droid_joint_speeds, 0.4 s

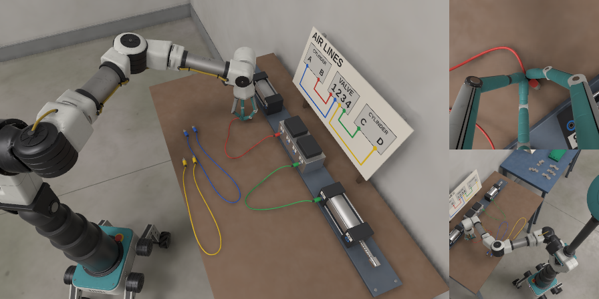R joints 91 9 105 81 88 74 141, 505 -639 25, 0 0 -100, 63 -77 0, 0, tips 0 -5 200, 11 4 200, -3 1 196. Torso joints 392. Base. Camera -313 -689 968, 56 10 -82, 11 -99 -4

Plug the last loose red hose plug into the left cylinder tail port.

[0.00, 0.00, 0.00, 0.00, 0.00, 0.00, 0.00, 0.78, 0.000, -0.085, 0.012, 0.071, 0.041, 0.015, -0.068, 0.039, 0.015, 0.000, 0.000, 0.000, 0.000]
